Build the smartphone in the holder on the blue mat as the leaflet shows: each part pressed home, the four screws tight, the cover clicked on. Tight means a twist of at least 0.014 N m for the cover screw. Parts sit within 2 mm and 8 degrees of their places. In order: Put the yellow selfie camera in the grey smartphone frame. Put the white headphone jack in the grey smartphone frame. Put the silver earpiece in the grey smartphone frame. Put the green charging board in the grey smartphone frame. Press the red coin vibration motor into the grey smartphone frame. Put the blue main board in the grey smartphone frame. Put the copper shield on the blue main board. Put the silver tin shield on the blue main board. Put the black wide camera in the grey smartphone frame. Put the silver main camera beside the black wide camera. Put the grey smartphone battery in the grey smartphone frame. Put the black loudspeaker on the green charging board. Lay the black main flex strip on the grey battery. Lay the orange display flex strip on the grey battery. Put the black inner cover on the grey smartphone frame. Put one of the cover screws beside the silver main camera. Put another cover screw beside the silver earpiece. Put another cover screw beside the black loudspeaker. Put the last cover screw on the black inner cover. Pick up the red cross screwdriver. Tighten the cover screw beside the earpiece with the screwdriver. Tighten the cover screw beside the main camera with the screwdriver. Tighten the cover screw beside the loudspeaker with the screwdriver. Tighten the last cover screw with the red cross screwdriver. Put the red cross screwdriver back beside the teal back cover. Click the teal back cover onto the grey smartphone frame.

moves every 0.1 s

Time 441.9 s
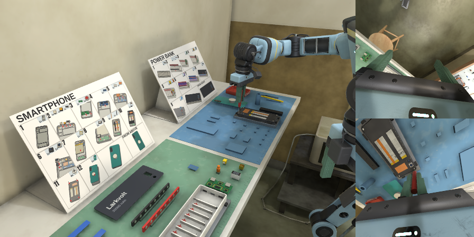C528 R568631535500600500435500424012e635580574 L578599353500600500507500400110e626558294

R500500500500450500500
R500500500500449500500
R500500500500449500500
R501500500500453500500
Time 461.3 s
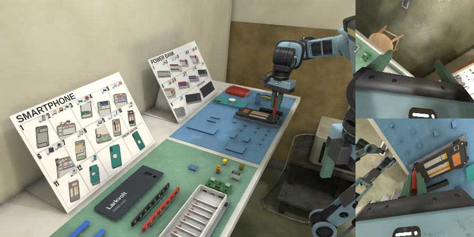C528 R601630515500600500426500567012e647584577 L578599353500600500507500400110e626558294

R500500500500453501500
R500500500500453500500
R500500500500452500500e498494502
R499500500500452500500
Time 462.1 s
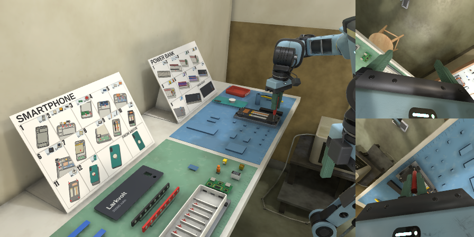C528 R601630515500600500424500435012e646581578 L578599353500600500507500400110e626558294

R500500500500452500500
R500499500500452500500
R500499500500453500500e498495500
R500500500500456500500
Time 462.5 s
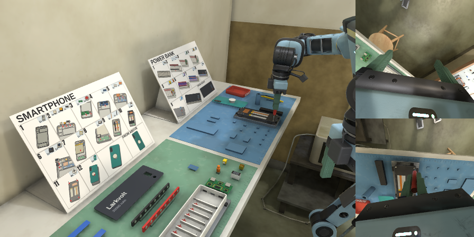C528 R601630515500600500485500401012e646580578 L578599353500600500507500400110e626558294

R499500500500472500500
hold
hold
hold
R501501501
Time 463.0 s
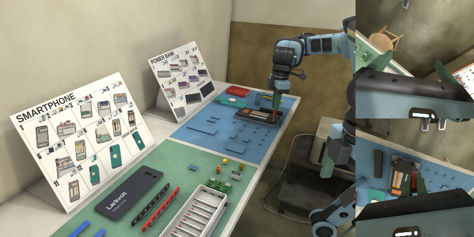C528 R601630515500600500501500400012e646579578 L578599353500600500507500400110e626558294

hold
R501502501
R500502500500503500500
R500502500501519500500
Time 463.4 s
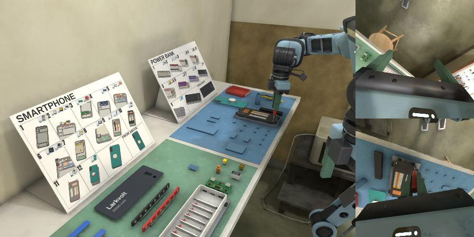C528 R601630515500600500495500400012e646579578 L578599353500600500507500400110e626558294

R500502500500537500500
R500502501500546500500
R500502501500549500500
R500501501500549500500
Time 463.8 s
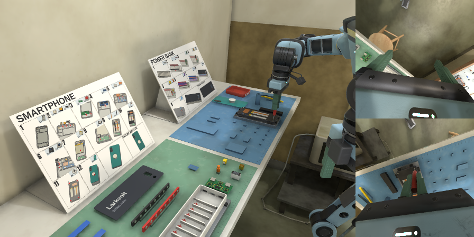C528 R601630516500600500434500425012e647581578 L578599353500600500507500400110e626558294

R500501501500549500500e501500500
R500501500500548500500
R500501501500548500500
R500501501500548500500
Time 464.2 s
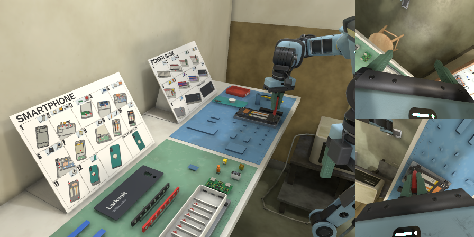C528 R601630516500600500401500487012e647582578 L578599353500600500507500400110e626558294

R500501500500548500500
R500501500501548500500
R500501500501548500500
R500501500500548500500
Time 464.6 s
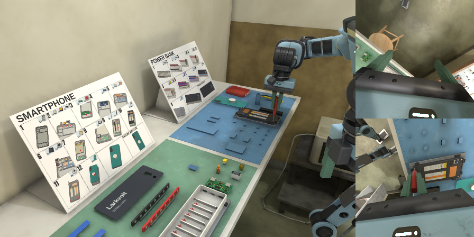C528 R601630516500600500417500556012e647584577 L578599353500600500507500400110e626558294

R500501500500548500500e501501500
R500501500500548500500
R500501500500548500500
R500501500500547500500
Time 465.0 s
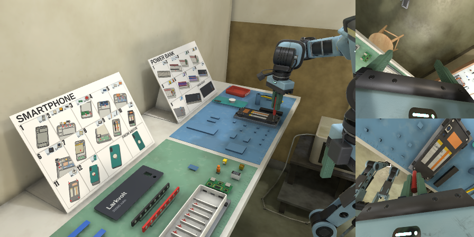C528 R602630515500600500475500597012e648585577 L578599353500600500507500400110e626558294

R500501500500548500500
R500501500501548500500
R500502500501547500500
R500502500500548500500
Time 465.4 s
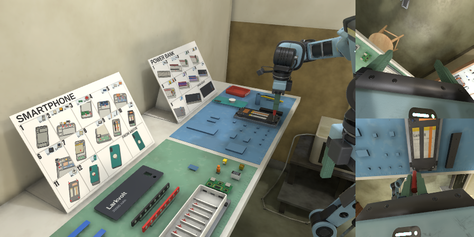C528 R602630515500600500545500589012e648587576 L578599353500600500507500400110e626558294

R500502500500548500500e500503499
R500502500500547500500
R499502500500547500500
R499502500501548500500
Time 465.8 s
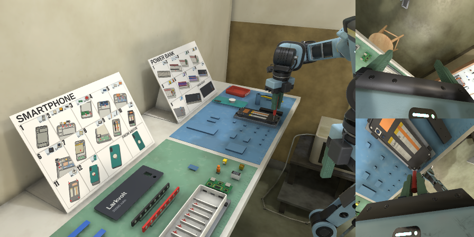C528 R601630515500600499593500537012e648589575 L578599353500600500507500400110e626558294

R500502500501548500500
R500502501500547500500
R500502501500544500500
R500502501500528500500
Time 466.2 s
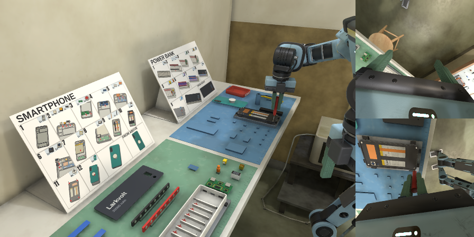C528 R601630515500600499596500473012e648592574 L578599353500600500507500400110e626558294

hold
hold
hold
R500500500e498497500
R500499500
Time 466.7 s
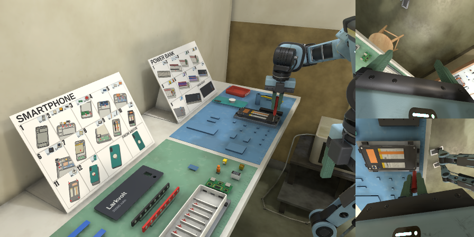C528 R601630515500600499595500469012e648591574 L578599353500600500507500400110e626558294

R500498501
R500498500500496500500
R500499500500479500500
R500500500500460500500
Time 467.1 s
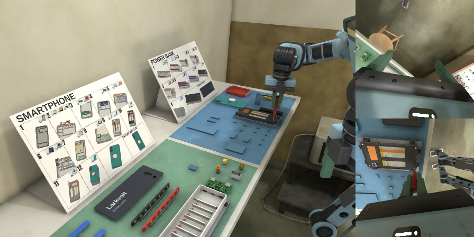C528 R601630515500600500598500482012e648591575 L578599353500600500507500400110e626558294

R500500500500451500500
R500500500500449500500
R500500500500449500500
R500500500500449500500
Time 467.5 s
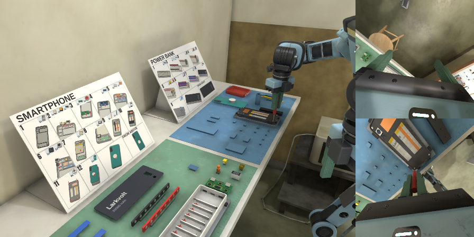C528 R601630515500600500584500554012e648589575 L578599353500600500507500400110e626558294

R500500500500449500500
R500500501500449500500
R500500501500449500500e500492503
R500500500500450500500
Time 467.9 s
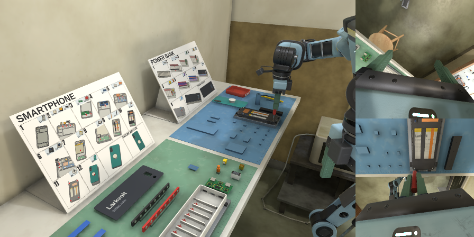C528 R602630515501600500523500597012e647586576 L578599353500600500507500400110e626558294

R500500500500449501500
R500500500500449500500
R500499500500448500500
R500500500500449500500
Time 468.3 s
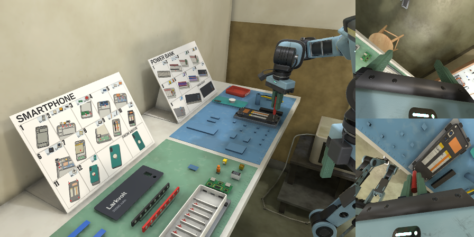C528 R601630515500600500448500586012e647584577 L578599353500600500507500400110e626558294

R500501500500449500500
R500500500500449500500
R499500500499449500500
R499500500499449500500e499493502
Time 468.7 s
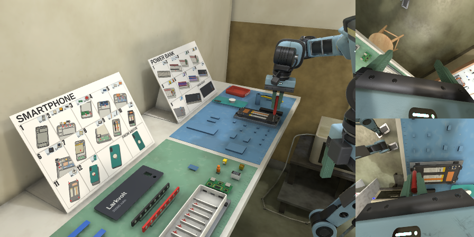C528 R601630515500600500403500525012e647583577 L578599353500600500507500400110e626558294

R500500500500449500500
R501499500500449500500
R500499500500450500500
R499500500500449500500
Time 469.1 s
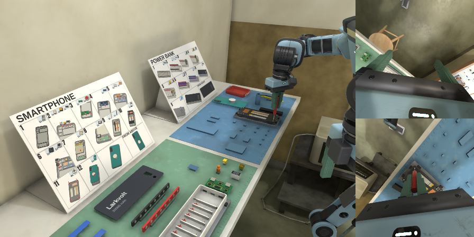C528 R601630516500600500413500451012e647581578 L578599353500600500507500400110e626558294

R499501500500449500500
R500500500500450500500
R500500500501449500500
R500500500500449500500e498495501
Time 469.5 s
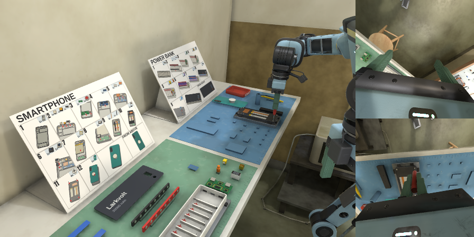C528 R601630515500600500471500404012e646580578 L578599353500600500507500400110e626558294

R500500500500449500500
R500499500500449500500
R500500499500449500500
R500500500500453500500
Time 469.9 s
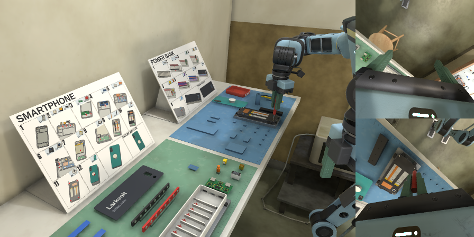C528 R601630515500600500546500411012e646579578 L578599353500600500507500400110e626558294

R500500500500470500500
R500500500500489500500
hold
hold
R500501500
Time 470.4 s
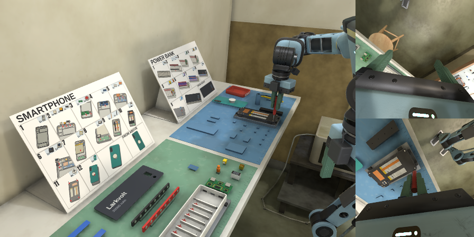C528 R601630515500600500568500427012e645579578 L578599353500600500507500400110e626558294

R500502500
R500502500
R500502500500503500500
R500502500500521500500
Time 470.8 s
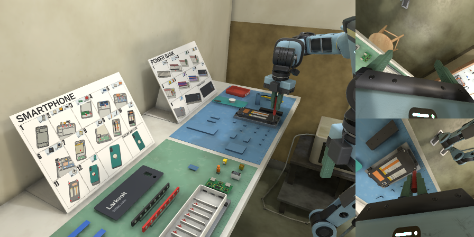C528 R601630515500600500567500426012e646579578 L578599353500600500507500400110e626558294

R500502500500540500500
R499502500500549500500e501500500
R499502501500551500500
R499502501500552500500
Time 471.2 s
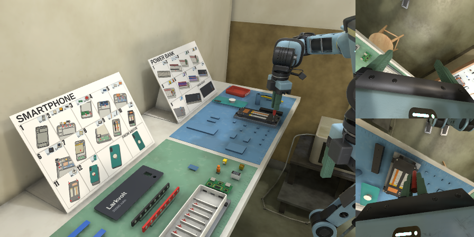C528 R601630515500600500506500400012e646579578 L578599353500600500507500400110e626558294

R500502501500551500500
R500502501500551500500
R500502501500552500500
R500502500500551501500
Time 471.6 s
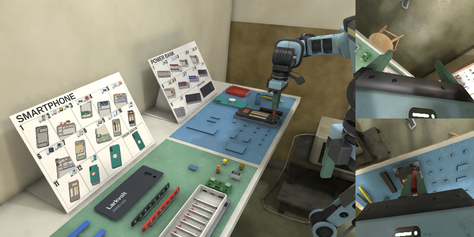C528 R601630516501600500435500424012e647581578 L578599353500600500507500400110e626558294

R500502500500551501500
R500502500500552500500
R500502500500552500500e500501500
R500502500500551500500
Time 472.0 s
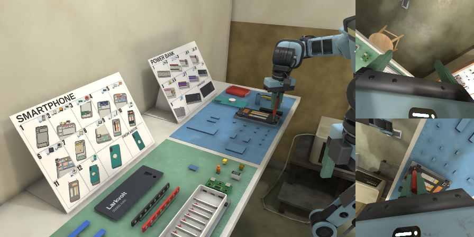C528 R601630516501600500400501491012e647582577 L578599353500600500507500400110e626558294

R500502500500551501500
R500501500500552501500
R500501500500552500500
R499501500500551500500
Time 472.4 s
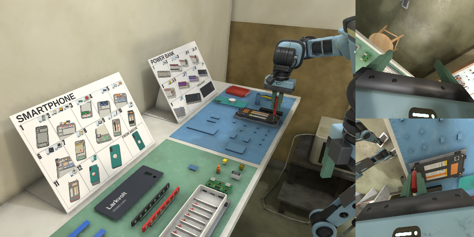C528 R601630516500600500422500562012e648584577 L578599353500600500507500400110e626558294

R500501500501551500500
R500502500501551500500
R500502500500552500500
R500501500500551500500e501502499
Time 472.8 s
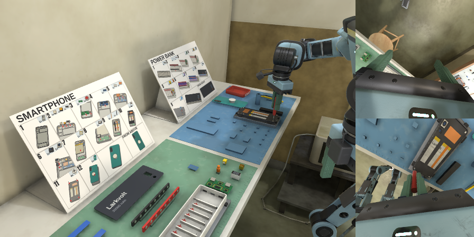C528 R601630515500600500487500599012e648586576 L578599353500600500507500400110e626558294

R500501500500551500500
R500502500500552500500
R500501500500551500500
R500501500500551500500
